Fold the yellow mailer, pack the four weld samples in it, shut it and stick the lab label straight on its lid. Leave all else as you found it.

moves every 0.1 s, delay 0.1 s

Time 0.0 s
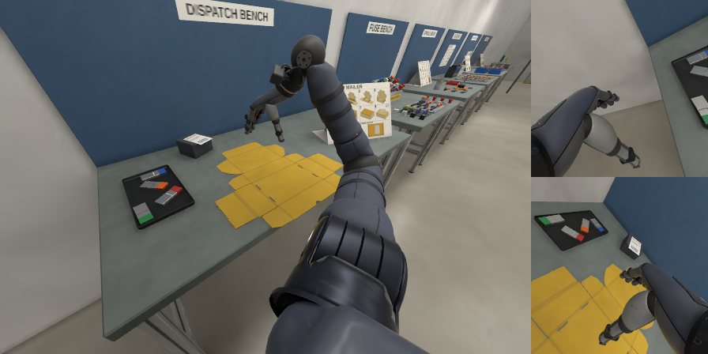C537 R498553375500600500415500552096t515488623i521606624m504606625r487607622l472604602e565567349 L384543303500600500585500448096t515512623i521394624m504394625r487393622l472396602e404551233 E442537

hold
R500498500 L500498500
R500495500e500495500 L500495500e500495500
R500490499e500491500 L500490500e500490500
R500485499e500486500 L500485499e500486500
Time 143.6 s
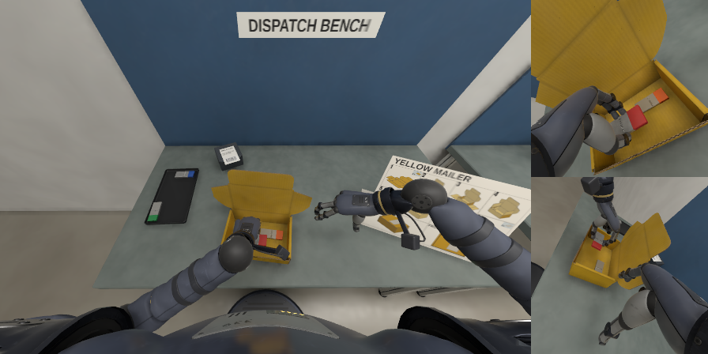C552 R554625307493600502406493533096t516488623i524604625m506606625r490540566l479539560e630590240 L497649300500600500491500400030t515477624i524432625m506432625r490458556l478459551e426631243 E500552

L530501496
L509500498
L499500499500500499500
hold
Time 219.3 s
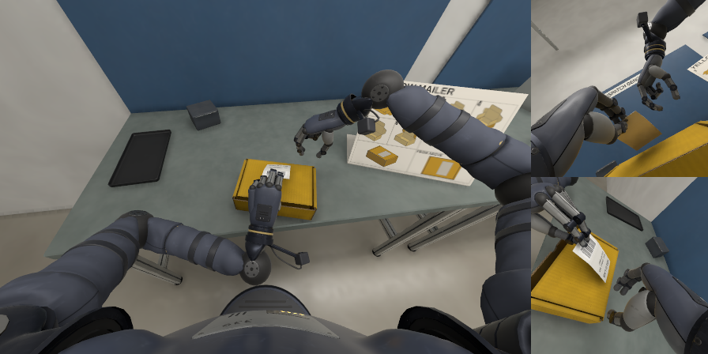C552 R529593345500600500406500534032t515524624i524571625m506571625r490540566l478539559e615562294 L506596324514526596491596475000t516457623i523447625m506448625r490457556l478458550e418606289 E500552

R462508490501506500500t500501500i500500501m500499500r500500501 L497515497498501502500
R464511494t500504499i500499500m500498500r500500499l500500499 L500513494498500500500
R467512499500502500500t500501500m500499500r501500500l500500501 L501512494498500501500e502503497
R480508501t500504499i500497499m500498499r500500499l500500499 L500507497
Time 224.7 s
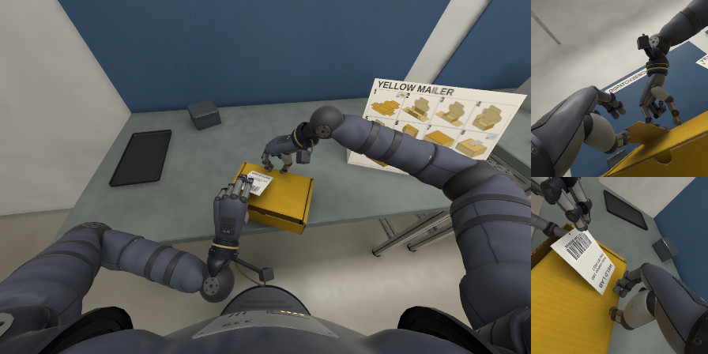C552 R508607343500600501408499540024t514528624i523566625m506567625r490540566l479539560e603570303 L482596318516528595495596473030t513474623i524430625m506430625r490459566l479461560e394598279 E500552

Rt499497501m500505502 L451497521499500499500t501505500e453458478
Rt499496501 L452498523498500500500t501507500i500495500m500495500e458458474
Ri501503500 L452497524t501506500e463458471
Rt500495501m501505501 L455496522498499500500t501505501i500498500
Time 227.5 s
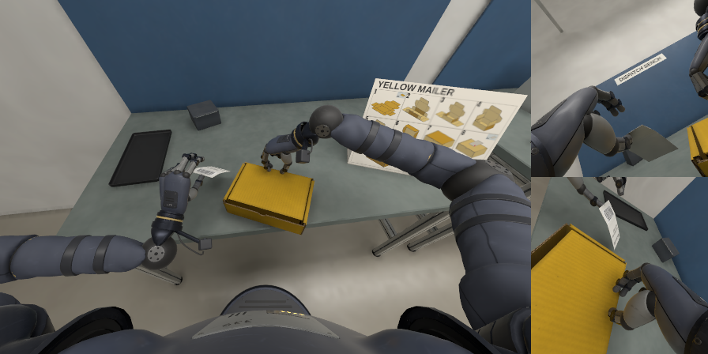C552 R508607343500600501408499539027t515526624i524568626m506568626r490540566l479539560e603570303 L453593330515531594496595470043t515482624i524424625m506424625r490459566l479461560e371574262 E500552

hold
hold
Ri499499500
Rt501492502
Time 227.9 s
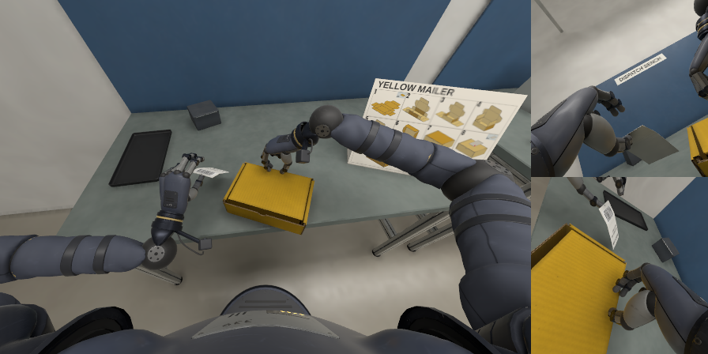C552 R508607343500600501408499539027t515526624i524568626m506568626r490540566l479539560e603570303 L453593330515531594496595470043t515482624i524424625m506424625r490459566l479461560e371574262 E500552

R504508503
R505508508 Li500502500m500502500
R506508515e499499501 L502498505499500501500t501496500m500501500
R508509521t496493501i501501500 L503495510498500501500t501489498i499505499m500504499r500500498l500500498
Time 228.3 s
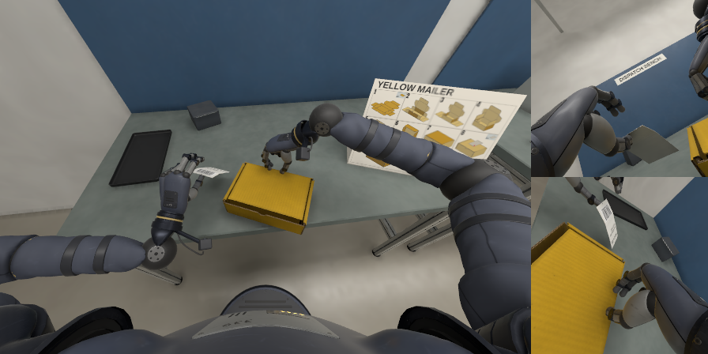C552 R509607346500600500408500539028t522524625i523567626m506568626r490540566l479539560e602569304 L453593331515531594495595469041t515482624i524426625m506425625r490459566l479461560e371573263 E500552

R509509525 L504492513498500500500t501484497i499507499m500506498r500500497l500500497
R509508525 L505491513498500500500t501484497i499507499m500507499
R505497516t492497500 L505492512497500501500t501491498m500504499r500500497l501500497
R502480505t497503499 L504491511r500500497
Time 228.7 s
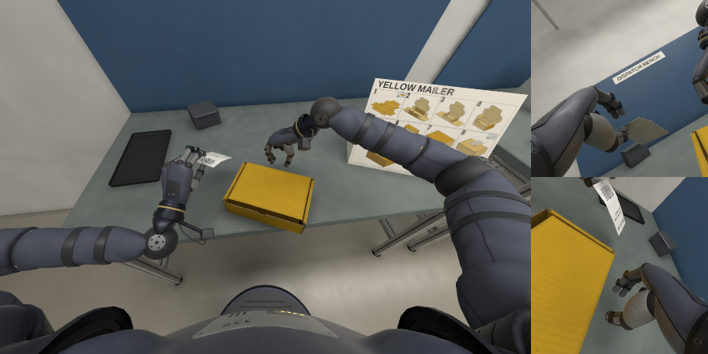C552 R511608354500600499408501540034t515519626i524568626m506568626r490540566l479539560e600569304 L455589335515535593494594466017t516464621i523433624m506432623r490460562l479461556e371572264 E500552

R510473494t500506499 L503490509498500500500l501499498
R521474486 L503491509498500500500r500500497l500500498
R530478482 L504491510498500501500l500500498
R533481481t501502500 L504492510498500501500t500498500i500501500m500501500r500499497l500500498
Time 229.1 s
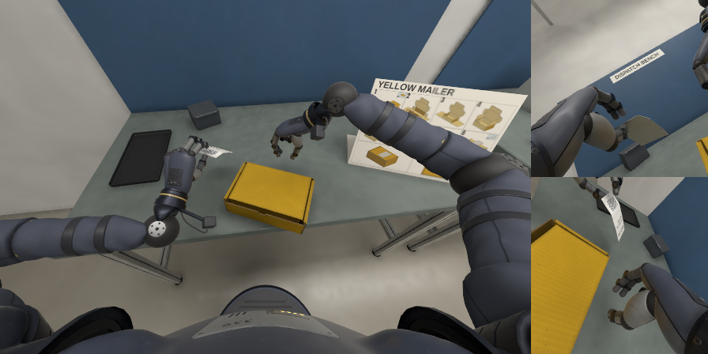C552 R519597350500600501408500540028t515525625i524568626m506568626r490540566l479539560e608564300 L456586340515538591494593463016t516464621i523434624m506432623r490460559l479460554e372570267 E500552

R523488486 L503494506t500494498i500504499m500504499l500499498
R508495494 L500498502499500500500t500491498i500508499m499508499
Lt500492498i500507499m499508499r499499499l500499499
Li500506499r499499499l500499499
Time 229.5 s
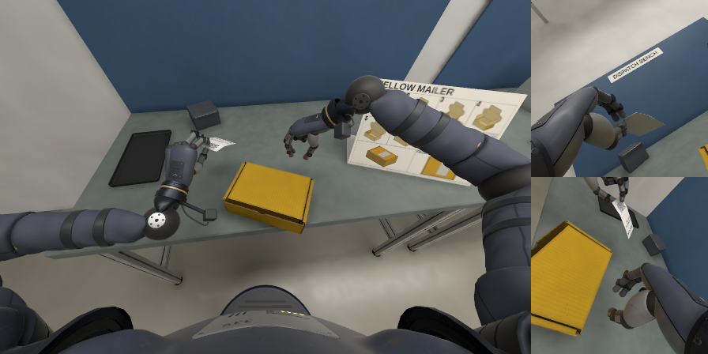C552 R525594347500600500408500540027t515526625i524568626m506568626r490540566l479539560e612563296 L457584341515539591494592461000t517456619i523441623m506439622r490459557l479459552e372570267 E500552

Lt498518506i501494502m501495503r500501507l500502506
Lt498522507i501492503
R501500499 L501499499t498523505i501493502
R501499499 L500499498t499514502
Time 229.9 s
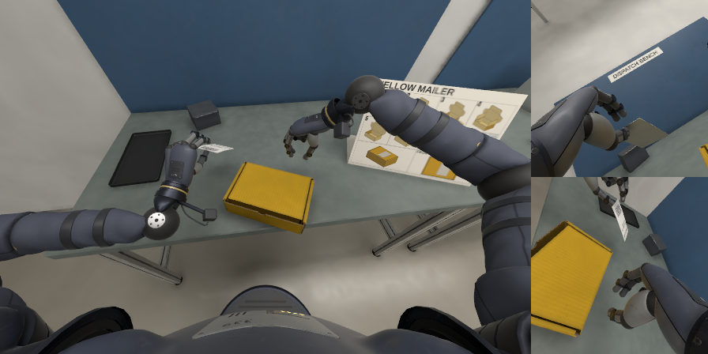C552 R525594347500600500408500539027t515526625i524568626m506568626r490540566l479539560e612563296 L457584341515539591494592461025t514475625i524435626m506435625r490460563l478461557e372570267 E500552

Lr500500502l501500502
R501500500 Lt501502500
Lt501498499r500500502
Lt501496499l500500501
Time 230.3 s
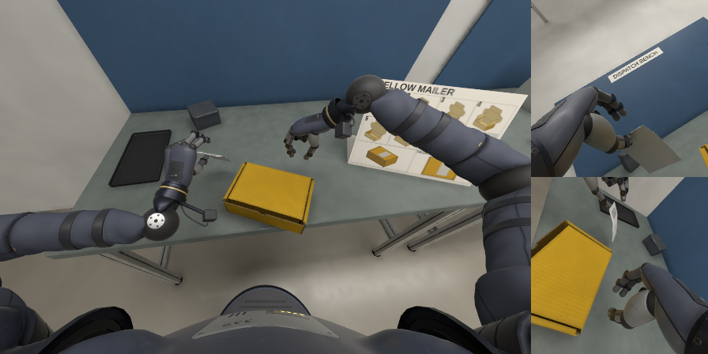C552 R525594346500600500408500539027t515526625i524568626m506568626r490540566l479539560e613563296 L457584341515539591494592461032t515481626i524434625m507435625r490460565l479461559e372570267 E500552

Lt501495499
Lt500494499
Lt500494499
Lt500495500
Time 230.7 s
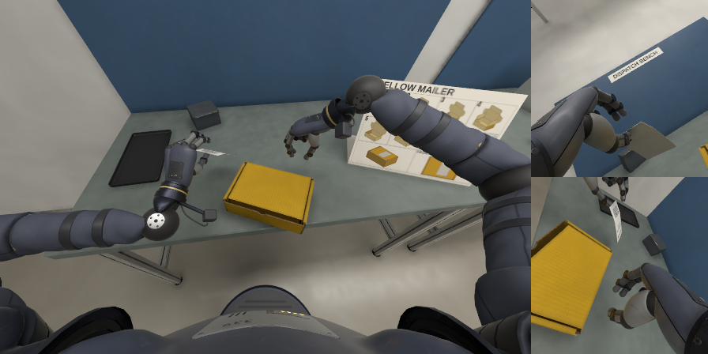C552 R525594346500600500408500540027t515526625i524568626m506568626r490540566l479539560e613563296 L457584341515539591494592461025t515475624i524434625m507435625r490460566l479461560e372570267 E500552

Lt500496500
hold
hold
hold
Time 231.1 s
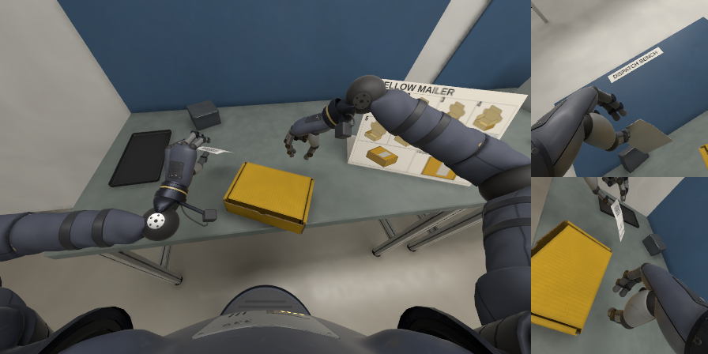C552 R525594346500600500408500540027t515526625i524568626m506568626r490540566l479539560e613563296 L457584341515539591494592461022t515471624i524434625m507435625r490460566l479461560e372570267 E500552

hold
hold
hold
R500498500e501494500 L500498500t500501500e500495502
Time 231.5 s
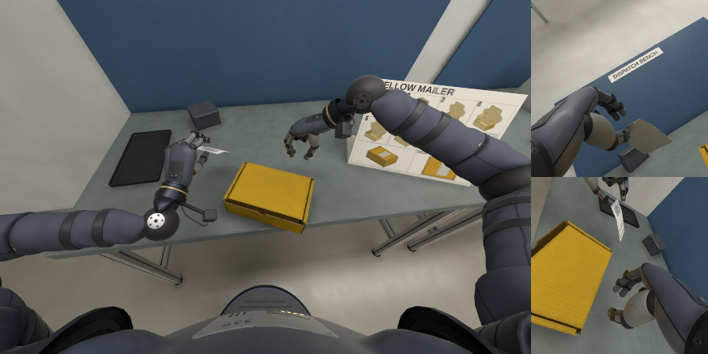C552 R525594346500600500408500539027t515526625i524568626m506568626r490540566l479539560e613563296 L457584341515539591494592461022t515471624i524434625m507435625r490460566l479461560e372570267 E500552

R500492500e501489500 L500493500e500490502
R500485500e500484500 L500485500e500485501
R500480499e500481500 L500479499e500481500
R500476499e500479501 L500476499e499479499
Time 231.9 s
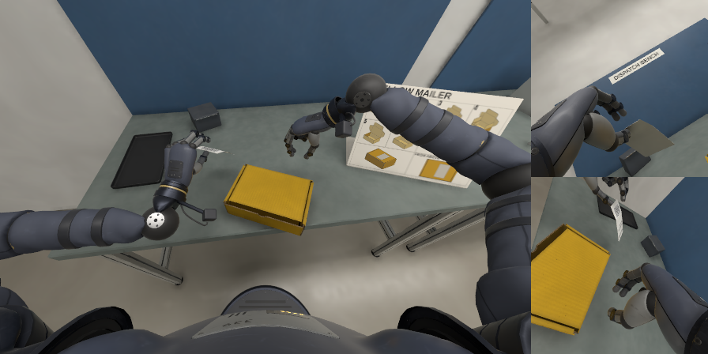C552 R525593346500600500408500539027t515526625i524568626m506568626r490540566l479539560e613562296 L457583341515539591494592461022t515472624i524434625m507435625r490460566l479461560e372568268 E500552

R500477500e499480501 L500478500t499500500e500480499
R500479500e499480500 L500479500e500480500
R500480500e500480500 L500480500e500480500
R500481500e500480500 L500480500t500501500e500480500
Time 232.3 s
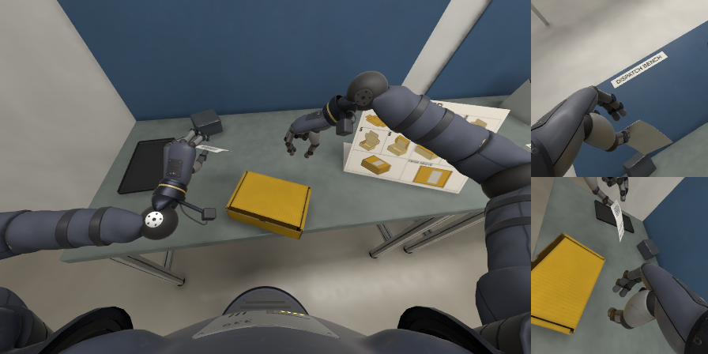C552 R525592346500600500408500539027t515526625i524568626m506568626r490540566l479539560e613561296 L457582341515539591494592461022t514472624i524434625m507435625r490460566l479461560e372568267 E500552

R500481500e500480500 L500481500e500480500
R500480500e500480500 L500480500e500480500
R500480500e500480500 L500480500e500480500
R500480500e500480500 L500480500t501500500e500480500
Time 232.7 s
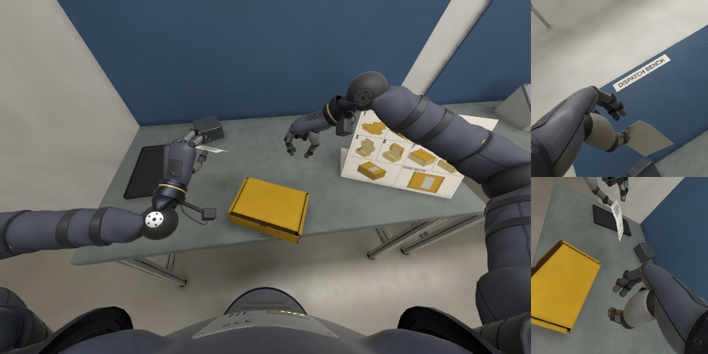C552 R525592347500600500408500539027t515526625i524568626m506568626r490540566l479539560e613561296 L457582341515539591494592461023t514473624i524434625m507435625r490460566l479461560e372568268 E500552

R500481499e500480500 L500481500e500480500
R500485499e500482499 L500484500t501499500e501481501
R500491500e500488499 L500491499e501488501
hold
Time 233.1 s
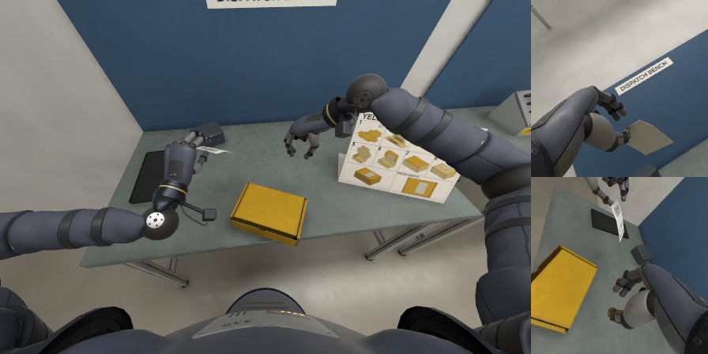C552 R525594346500600500408500539027t515526625i524568626m506568626r490540566l479539560e613562296 L457584341515539591494592461023t515472624i524434625m507435625r490460566l479461560e372569268 E500552

R500500500
hold
hold
hold
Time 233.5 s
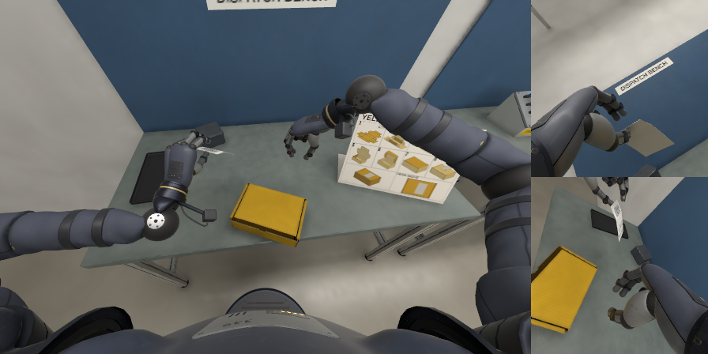C552 R525593346500600500408500540027t515526625i524568626m506568626r490540566l479539560e613562296 L457584341515539591494592461022t515472624i524434625m507435625r490460566l479461560e372569268 E500552

hold
hold
Lt499500500
R501510495500501500500 L509507496
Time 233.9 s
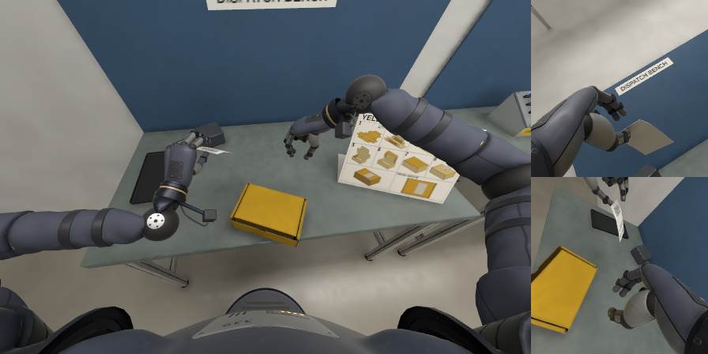C552 R525593346500600500408500540027t515526625i524568626m506568626r490540566l479539560e613562296 L457584341515539591494592461022t515472624i524434625m507435625r490460566l479461560e372569268 E500552

R502529487500504500500 L523519489501500501500
R503542481500507500500 L533526484
R504545479500507500500 L537528483e531534525
R503544479500507500500 L537528483500499501500e534535523
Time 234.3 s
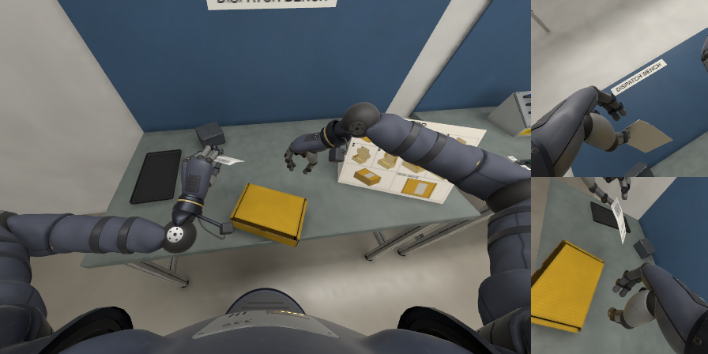C552 R526609339500600500412500547027t515526625i524568626m506568626r490540566l479539560e617568290 L470594335515539591493592462023t515472624i524434625m507435625r490460566l479461560e382581277 E500552

R502545479500507500500 L537527483e537536519
R502535483500505500500 L535526483500500501500t501500500e536534514
R501515492 L533523485e534530509
L531521485e533527505
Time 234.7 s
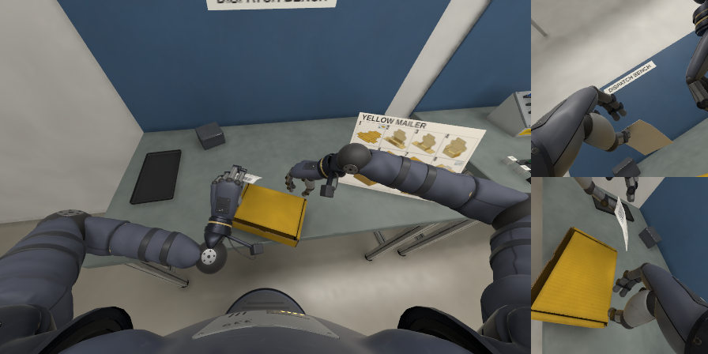C552 R527623333500600500415500553027t515526625i524568626m506568626r490540566l479539560e620574285 L485605328513538591492592462023t515472624i524434625m507435625r490460566l479461560e397596284 E500552

L530520484500500500500e533525503
L530520484t500501500e533525501
L531519484e533523499
L524514488
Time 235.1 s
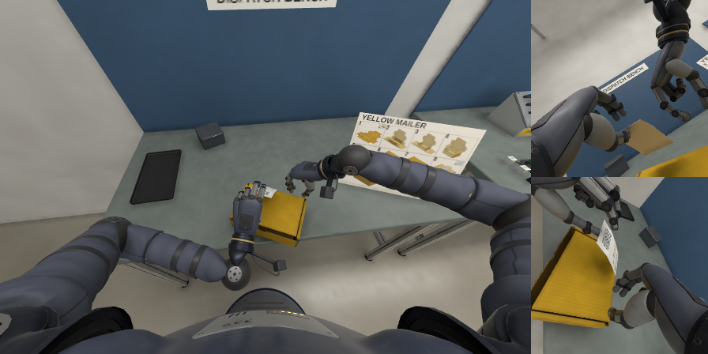C552 R527623333500600500415500553027t515526625i524568626m506568626r490540566l479539560e620574285 L499614321513538591492592463023t515472624i524434625m507435625r490460566l479461560e412607284 E500552

L511507494
hold
Lt500499500
hold
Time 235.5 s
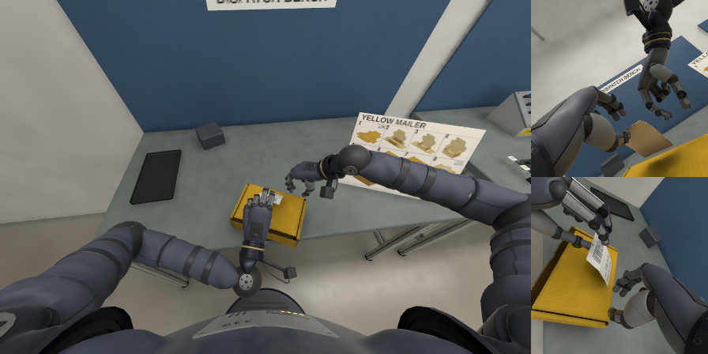C552 R527623333500600500415500553027t515526625i524568626m506568626r490540566l479539560e620574285 L502616320513538591492592462023t515473624i524434625m507435625r490460566l479461560e415609284 E500552

hold
hold
L500499501
hold
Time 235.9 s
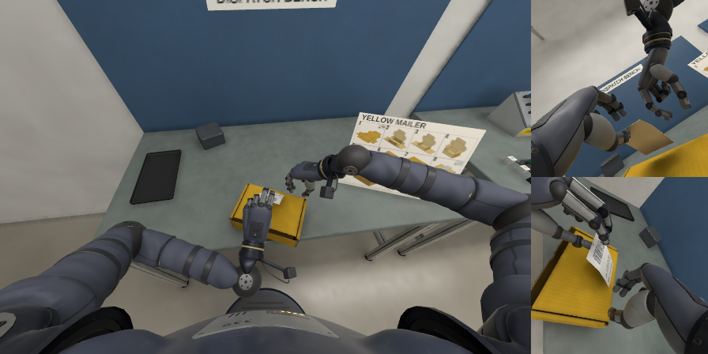C552 R527623333500600500415500553027t515526625i524568626m506568626r490540566l479539560e620574285 L502616320513538591492592462023t515472624i524434625m507435625r490460566l479461560e415609284 E500552

hold
hold
L500500500t499500500
hold
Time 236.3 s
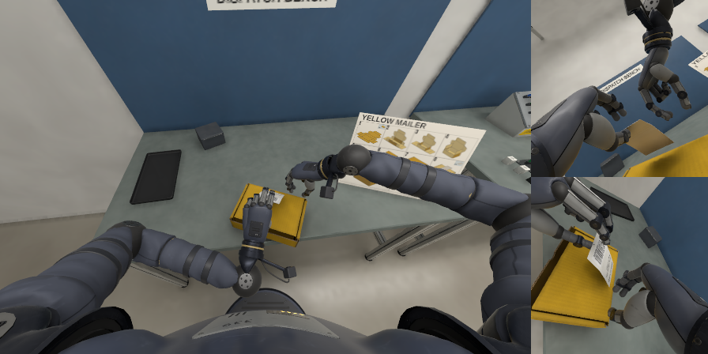C552 R527623333500600500415500553027t515526625i524568626m506568626r490540566l479539560e620574285 L502616320513538591492592462023t515472624i524434625m507435625r490460566l479461560e415609284 E500552

hold
hold
hold
L500507499
L500515498
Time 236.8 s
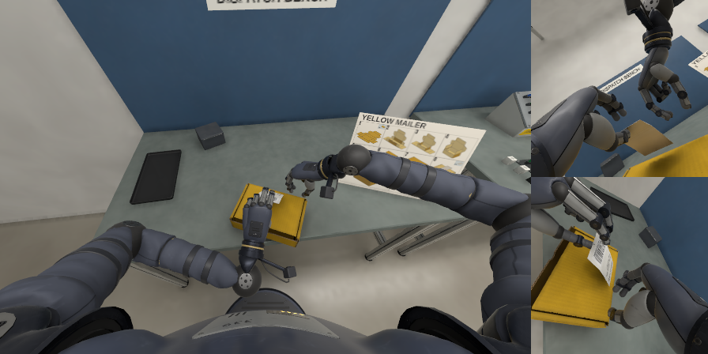C552 R527623333500600500415500553027t515526625i524568626m506568626r490540566l479539560e620574285 L502616320513538591492592462023t514472624i524434625m507435625r490460566l479461560e415609284 E500552

L499517496
L498515494
L497514493t501500500
R497501500 L498514493e501503497
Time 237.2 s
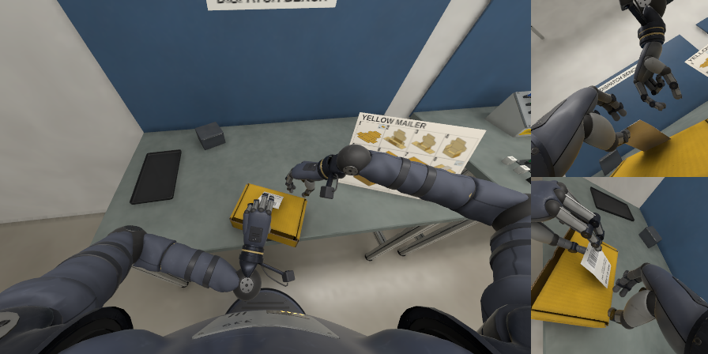C552 R527623333500600500415500553027t515526625i524568626m506568626r490540566l479539560e620574285 L501623318513538591492592463023t514472624i524434625m507435625r490460566l479461560e415612281 E500552

R482505500 L498513494e501503497
R467509502500501500500 L498513495e499507490
R460513505 L498514495e497510484
R463514507 L498513496e498508487
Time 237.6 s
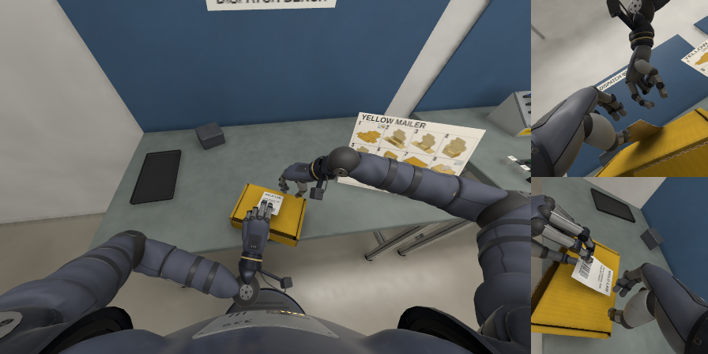C552 R517626333500600500416500554027t515526625i524568626m506568626r490540566l479539560e611579292 L500630316513538591492592462023t515472624i524434625m507435625r490460566l479461560e415615277 E500552

R477509505 L499508497
hold
hold
hold
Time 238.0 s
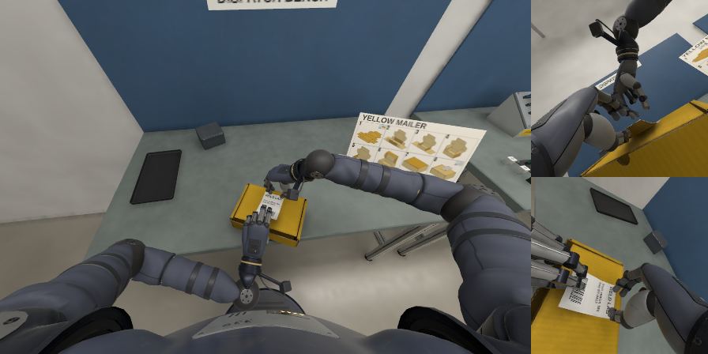C552 R510630335501600500416501554027t515526625i524568626m506568626r490540566l479539560e606581296 L500632315513538591492592462023t515472624i524434625m507435625r490460566l479461560e415616275 E500552

R497506501501492500500 L500500500t500500501
R493513502501484500500 L499500500t501500501
R493517503500483500500
R494518502500485500500
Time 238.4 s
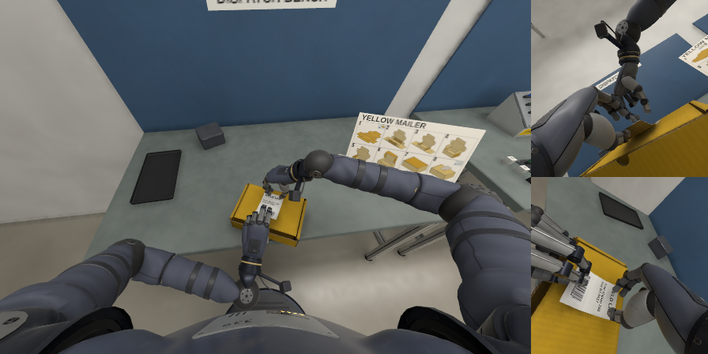C552 R508633335500600501409500541027t515526625i524568626m506568626r490540566l479539560e604582297 L500632315513538591492592462023t515472625i524434625m507435625r490460566l479461560e415616275 E500552

R497517501500491500500
R499515500 L500500500t500500499
R501509499
L500501501
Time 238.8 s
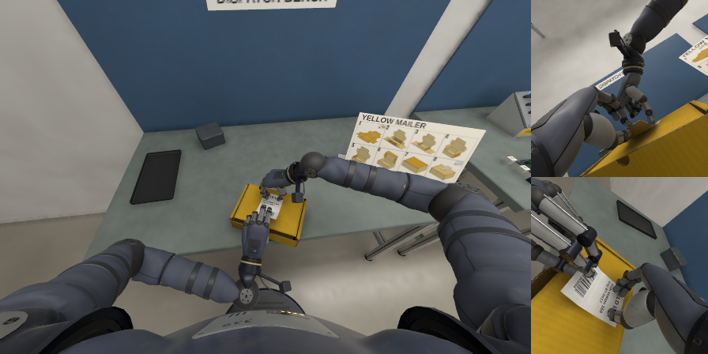C552 R506638336500600501405500530028t515525625i524568625m506568626r490540566l479539560e602583298 L500632315513538591492592462023t515472625i524434625m507435625r490460566l479461560e415616276 E500552

hold
Rt500501499 L500500501499500501500
L501499502493500503500
L501499503487500504500
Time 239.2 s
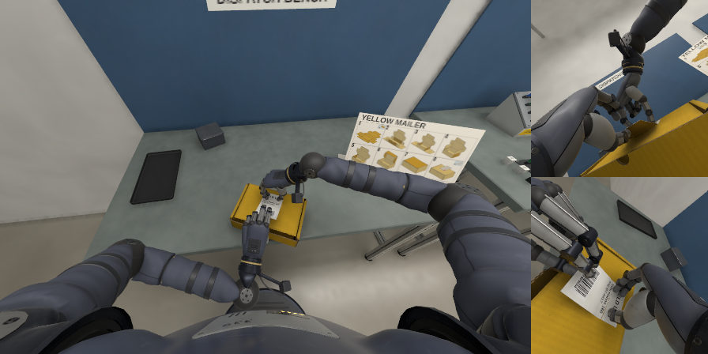C552 R506639336500600501405500530028t515525624i524568625m506567625r490540566l479539560e602583298 L500633315513540591491592461023t515472624i524434625m507435625r490460566l479461560e414615276 E500552

Rt500502500m500501500 L500499503484500505500
R502508500499500500500t500501500m501500500 L500500502483500505500
Rt500505499i499497499m500498499r500500499l500500499 L501500502483500505500e498495506
Rt501508499i499496499m500496499r500500497l501500497 L501499502484500506500
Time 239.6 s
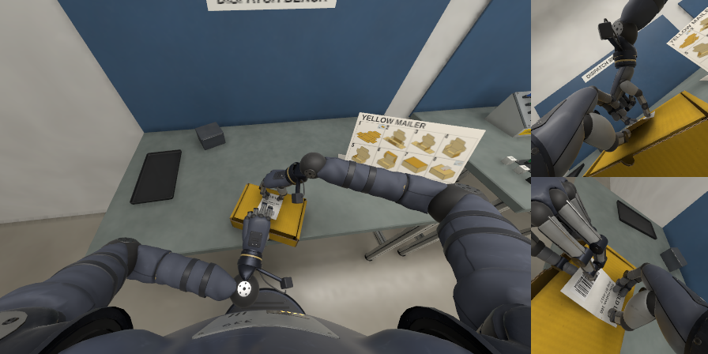C552 R506639336500600501405500530028t515525624i524568625m507567625r490540566l479539560e602583298 L500633316509562578485578440023t515472624i524434625m507435625r490460566l479461560e412614277 E500552

L501499503484500506500
Rr500500497l501501497 L500500504484500505500
R500507500t500499501i501503501m500504501r500500502l500500502 L500500504484500505500
R499507500r500500502l500500502 L500500503484500505500e505496510
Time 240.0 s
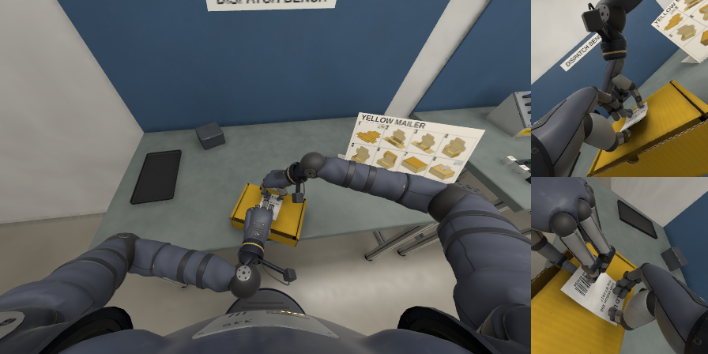C552 R507639336500600501405500530022t515527624i523564624m506564624r490540563l479539556e602583298 L500634316503579561479560423023t515472624i524434625m507435625r490460566l479461560e413612279 E500552

L500500501486500505500
Ri500502501r500500502l500500501 L500500500488500504500
Ri500502500l500500501 L499499497492500502500
Rt499500500i500503500 L498499496496500501500
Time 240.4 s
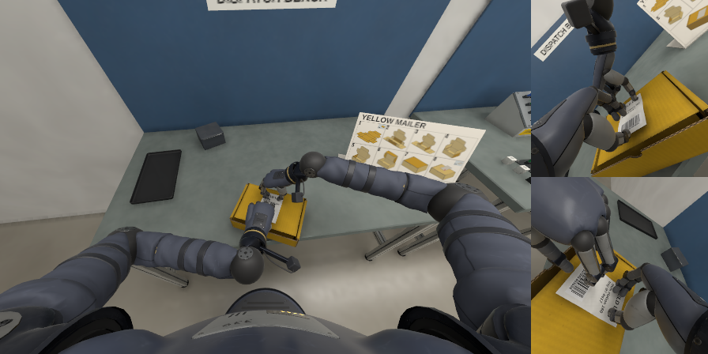C552 R506638336500600501405500530027t515525624i524566625m506568625r490540566l479539559e602583298 L500634315498590544476542413023t515472624i524434625m507435625r490460566l479461560e415611282 E500552

L498500498
Ri500501500
hold
Rt500501501m500500501
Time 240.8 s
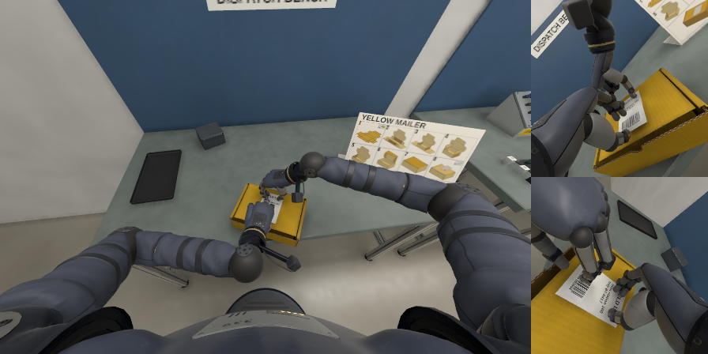C552 R506638336500600501405500530028t515525624i524568625m506568625r490540566l479539559e602583298 L500633314498591542476540412023t515472624i524434625m507435625r490460566l479461560e415611282 E500552

hold
Ri500499500
Rt500501500 L499501502
hold
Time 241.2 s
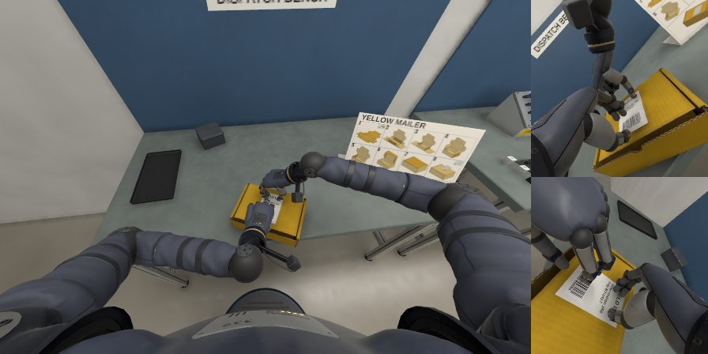C552 R506638336500600501405500530028t515525625i524568625m506567625r490540566l479539559e602583298 L500634314498591542476540412023t515472624i524434625m507435625r490460566l479461560e415611282 E500552

Rt500502499
Rm500501500
L500501501
hold
L491495501503500499500
L475484502509500497500e471488495
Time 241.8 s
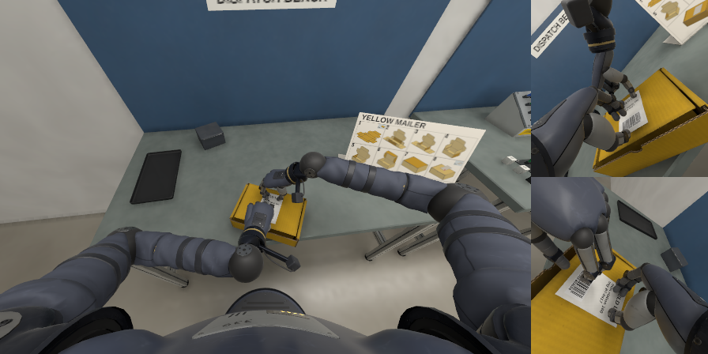C552 R506638336500600501404500530028t515525624i524568625m506568625r490540566l479539559e602583298 L499633314498590543476541412023t515472624i524434625m507435625r490460566l479461560e413611281 E500552

R501506500t500503500 L462481507512500496500t500503500i500498500m500497500e457479490
R501504499m500500501 L457486515511500496500e451474486
R500503496 L457492519509500497500t500505500i500496500m500495500e451471482
R498503490 L458495521509500497500e454469479
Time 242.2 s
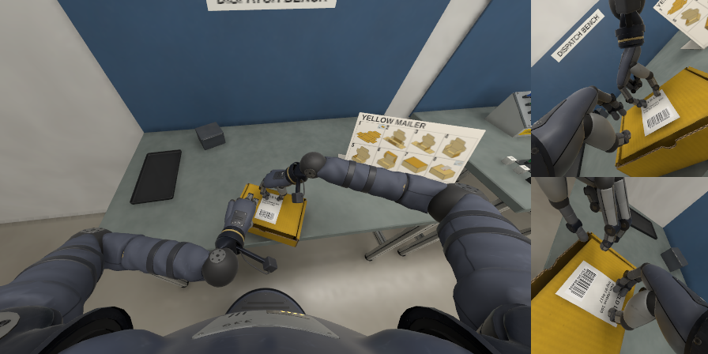C552 R507638336500600501405500530027t515526624i524568625m506568625r490540566l479539559e602583298 L483626318502582557478556420027t515474624i524432625m507432625r490460566l479461560e393600275 E500552

R496503485 L457494521510500497500t500505500i500495500m500495500e458467476
R496503484 L456494519510500497500t500503500e463467474
R496504485t501499501 L456494519509500496500t500505500i500495500m500496500e469468474
R497505486m500502501 L457495520509500497500t500503500e474470475
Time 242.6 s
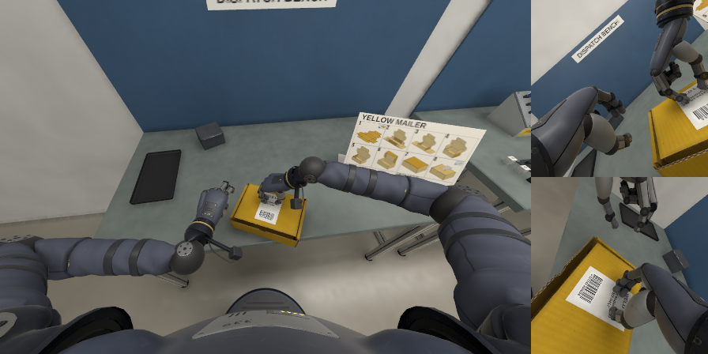C552 R505639330500600501405500530024t514528624i524567625m506567625r490540566l479539559e603584297 L464623327506573568481568429038t515479624i524427625m507427625r490460566l479461560e376585263 E500552

R498506490t501498501 L467496515507500498500
R499506494t503497500 L484499507
R500506496
Rt505497500
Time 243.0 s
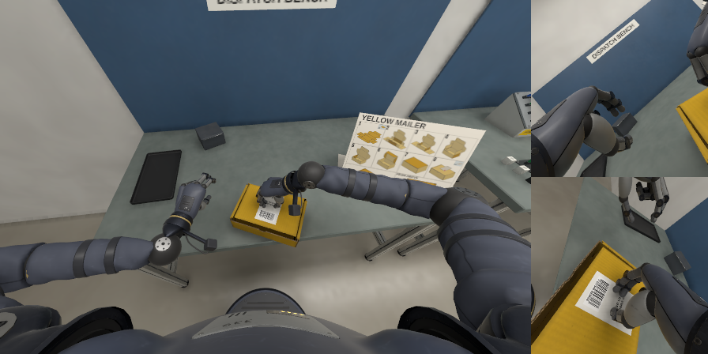C552 R504639328500600501405500530025t512528624i524567625m506567625r490540566l479539559e603585296 L453622332508568573483573434042t515482624i524424625m507425625r490460566l479461560e372580258 E500552

Rt505497501m501502501 L501500500
hold
Rt504497501m501503501
hold
hold
Rt504496501m500503501
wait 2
Rt505496501 L500499500
Rt505495501
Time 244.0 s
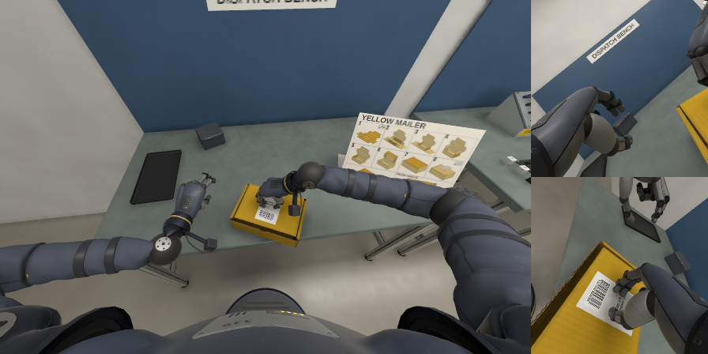C552 R504639328500600501405500530026t515527624i524567625m506568625r490540566l479539559e602585296 L453622332508568573483573434042t515482624i524424625m507425625r490460566l479461560e372580258 E500552

hold
Rm500503501
hold
R501504497t503496501
R501503496t502496501
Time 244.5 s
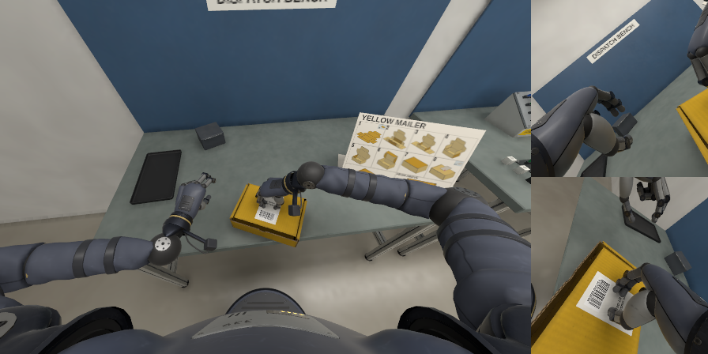C552 R504639327500600501404500530028t517525624i524567625m506568625r490540566l479539559e603585296 L453622332508568573483573434042t515482624i524424625m507425625r490460566l479461560e372580258 E500552

R499503492
R497504488
R496504486t500498501
R496504485t501499500
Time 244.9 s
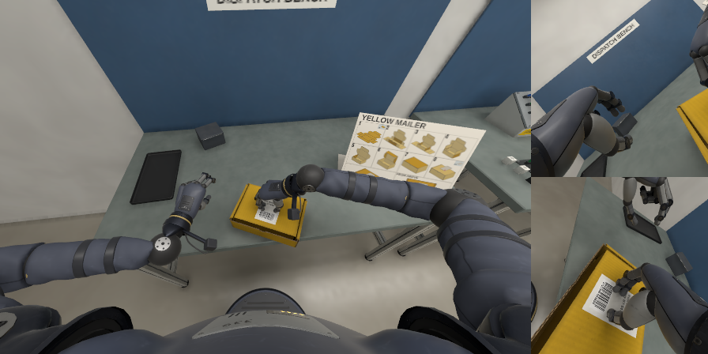C552 R503639324500600501405500530030t516523625i524567625m506569625r490540566l479539559e603586296 L453622332508568573483573434042t515482624i524424625m507425625r490460566l479461560e372580258 E500552

R496504486t501500500m500501501
R496504486t502501500m500500501
R497505487t502502500
R498506489
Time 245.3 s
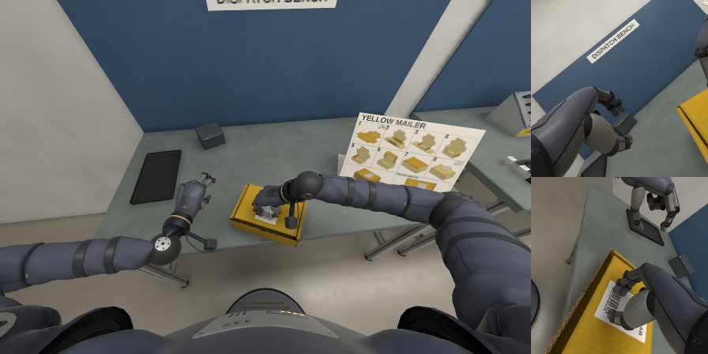C552 R501639318500600501405500530030t515523625i524567625m506568626r490540566l479539559e602588295 L453622332508568573483573434042t515482624i524424625m507425625r490460566l479461560e372580258 E500552

R499507493t502502500m501500500
hold
R500506497t503502500
Rt504503500
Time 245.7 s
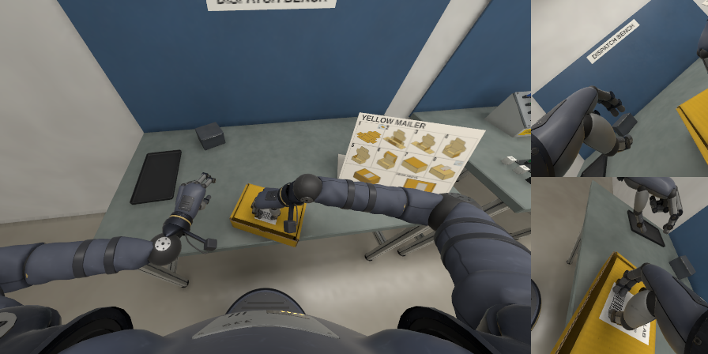C552 R500639317500600501404500530029t513524625i524567625m507568625r490540566l479539559e602588295 L453622332508568573483573434042t515482624i524424625m507425625r490460566l479461560e372580258 E500552

Rt505503500
hold
Rm500501500
Rt506504499
R500504497
R501494493500501500500e504496500
R503483487502501500500t503502500m499501501
